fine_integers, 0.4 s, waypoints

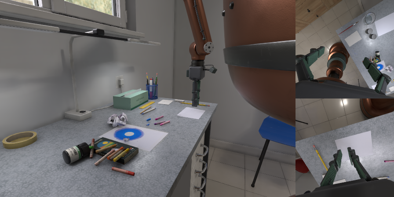R -174 -694 50, 0 1 -100, 71 70 1, 25. L 431 -15 366, 0 0 -100, 0 -100 0, 138. Camera 306 67 278, -27 -93 -23, -96 28 -1
-17431,-69380,4967,12150,28958,131,2493,43107,-1524,36587,-31410,-9,19,13798

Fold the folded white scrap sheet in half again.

-17539,-69628,1972,12155,28942,82,2491,43121,-1528,36577,-31407,-3,12,13800
